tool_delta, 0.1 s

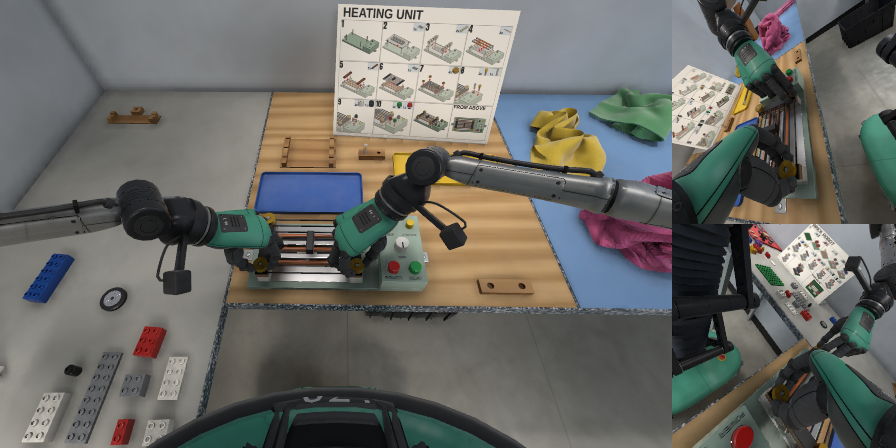R 39 497 255, 1 100 0, -93 1 -38, 17, tips 16 31 124, 24 62 125, 6 64 124, -10 41 58, -21 40 53. L -138 497 258, -1 100 0, -92 -1 -38, 18, tips 15 -30 124, 25 -63 126, 6 -62 125, -10 -41 58, -21 -41 52. Base. Head 0 52. Camera 1364, 0 82 57, 100 0 0

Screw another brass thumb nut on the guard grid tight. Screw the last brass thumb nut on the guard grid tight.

R500500500500500535486t501519494i498492498m500491497r500501498l500501499 L501500500500501536486t500491497i498506498m500504498r499499498l500499499 B500500500
